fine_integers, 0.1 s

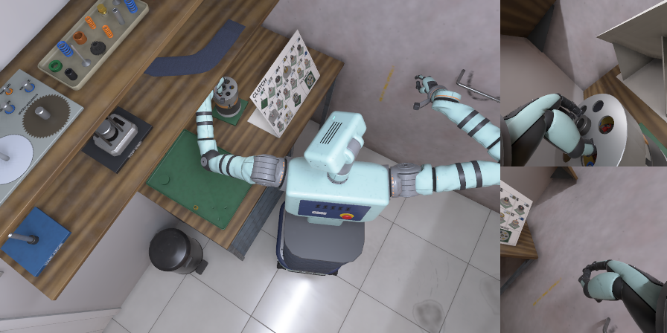R 441 -315 1163, 26 2 -97, 96 9 26, 0, tips 28 65 80, 24 92 102, 4 34 54. L 504 499 993, 19 -11 -98, -96 18 -20, 21, tips 13 -16 104, 14 -63 105, 5 -38 52. Base. Camera -359 153 2351, 33 12 -93, 12 -99 -8
44099,-31509,116279,19930,21764,2801,0,2754,6511,7953,2428,9179,10208,421,3410,5381,50449,49917,99267,-19363,23595,-3145,2131,1320,-1622,10354,1396,-6256,10498,525,-3769,5250,0,0,0

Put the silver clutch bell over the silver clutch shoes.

44053,-31561,116286,19933,21763,2814,0,2753,6512,7945,2383,9145,10181,421,3413,5374,50397,49917,98914,-19363,23586,-3131,627,1384,-3279,10023,1520,-4410,10012,525,-3772,5241,-1,3,1
